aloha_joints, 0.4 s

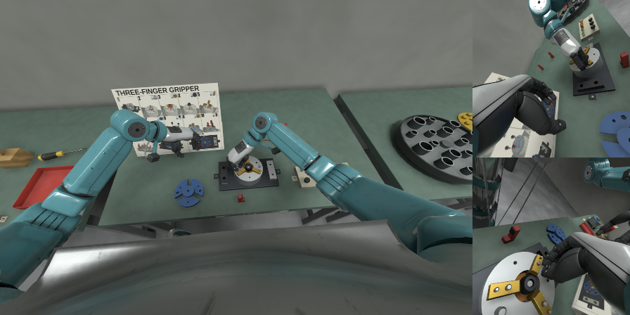R joints 37 12 -43 75 66 -84 -74, 406 -36 79, 0 0 -100, -35 94 0, 3, tips 15 36 125, 24 54 126, 6 55 126. L joints 29 34 -33 106 54 -72 -16, 446 146 160, 1 0 -100, -58 82 0, 47, tips 15 -16 124, 24 -78 126, 6 -78 126. Torso joints 458. Base. Camera 96 -5 650, 53 -4 -85, -8 -100 0
[0.508, 0.587, -0.584, 1.857, 0.938, -1.261, -0.278, 0.49, 0.015, -0.016, 0.124, 0.024, -0.078, 0.126, 0.006, -0.078, 0.126, 0.644, 0.205, -0.747, 1.307, 1.160, -1.470, -1.299, 0.03, 0.015, 0.036, 0.125, 0.024, 0.054, 0.126, 0.006, 0.055, 0.126, 0.458, 0.000, 0.000, 0.000]

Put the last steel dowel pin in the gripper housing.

[0.335, 0.740, -0.592, 1.918, 1.149, -1.158, -0.626, 0.56, 0.015, -0.012, 0.124, 0.024, -0.080, 0.126, 0.006, -0.082, 0.126, 0.645, 0.205, -0.747, 1.307, 1.160, -1.470, -1.299, 0.18, 0.015, 0.027, 0.125, 0.024, 0.066, 0.126, 0.006, 0.065, 0.126, 0.458, 0.000, 0.000, 0.000]
